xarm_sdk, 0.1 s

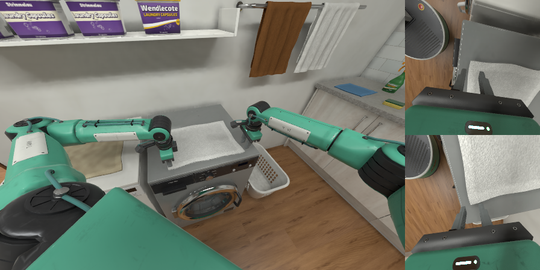R 665 77 919, 6 7 -100, 71 70 9, 31. L 393 356 917, 5 6 -100, 70 71 8, 31. Head 28 42. Camera 128 41 1426, 65 35 -67, 47 -88 0
right.set_servo_cartesian([665.5, 76.6, 918.8, 174.6, -0.3, 134.7])
right.set_gripper_position(237)
left.set_servo_cartesian([392.7, 356.3, 916.9, 175.5, -0.6, 135.6])
left.set_gripper_position(237)
head.move(28.0, 42.1)

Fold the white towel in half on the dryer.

right.set_servo_cartesian([665.8, 77.3, 916.6, 174.8, -0.2, 134.6])
left.set_servo_cartesian([391.4, 357.3, 912.7, 175.5, -0.3, 134.1])
